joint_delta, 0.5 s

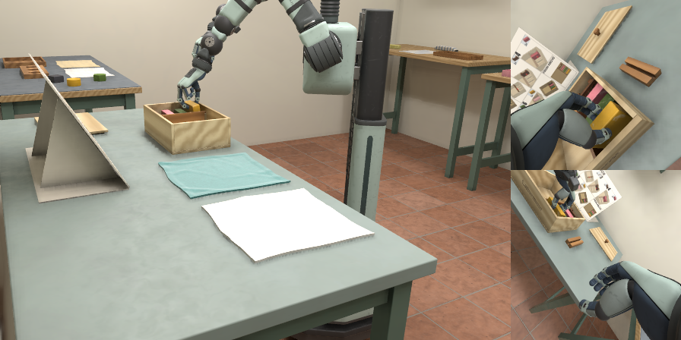R joints 148 32 38 111 24 -17 -49, 502 -112 181, 0 0 -100, 73 69 0, 27, tips 13 19 104, 17 59 105, 3 59 105, -10 59 102. L joints 151 -11 1 119 10 -10 38, 486 217 88, -13 -7 -99, -82 -56 14, 20, tips 13 -22 104, 20 -54 105, 5 -54 105, -9 -36 47. Torso joints 655. Base. Camera 127 1733 423, 9 -94 -34, -99 -10 2

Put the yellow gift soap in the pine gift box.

R500500500500500500500501t500500500i500500500m500500500r500500500 L495499504502506509509485t502481494i499510497m500509497r500500500 B500500500
